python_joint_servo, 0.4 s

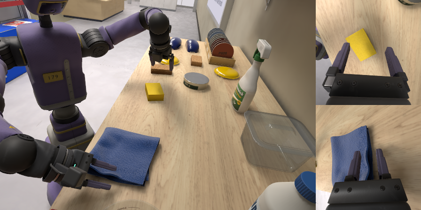R joints 87 16 -65 39 -70 58 -19, 572 -20 44, 36 75 -56, 58 -65 -49, 29. L joints 161 63 -138 105 104 -115 -33, 294 335 135, -20 35 -91, 88 48 0, 68. Torso joints 286. Camera 808 -100 423, -62 53 -58, 59 80 10
right.servo_j([1.517, 0.282, -1.132, 0.684, -1.223, 1.007, -0.338])
right.gripper.move(0.029)
left.servo_j([2.805, 1.098, -2.406, 1.836, 1.813, -2.015, -0.568])
left.gripper.move(0.068)
torso.move(0.286)

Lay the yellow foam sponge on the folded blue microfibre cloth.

right.servo_j([1.648, 0.451, -1.213, 0.944, -1.339, 1.049, -0.209])
right.gripper.move(0.032)
left.servo_j([2.755, 1.110, -2.427, 1.819, 1.933, -1.955, -0.183])
